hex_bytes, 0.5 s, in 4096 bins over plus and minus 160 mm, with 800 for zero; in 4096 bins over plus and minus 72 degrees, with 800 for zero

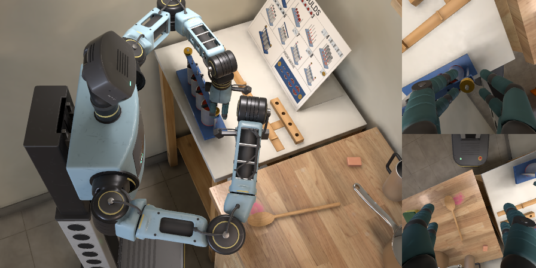R 128 1282 731, 0 100 0, -1 0 100, 112, tips 19 -66 131, 19 66 131, -19 66 131, -19 -66 131. L 67 1395 965, 0 100 -1, -15 0 -99, 35, tips 19 26 131, 19 -26 131, -19 -26 131, -19 26 131. Base. Camera 1550, 0 85 53, 100 0 0

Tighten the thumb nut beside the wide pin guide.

8008008008008008000008008008008008008008008008008008008007787C87E68078034CFAE3800800800800800800800800800800800800800800800
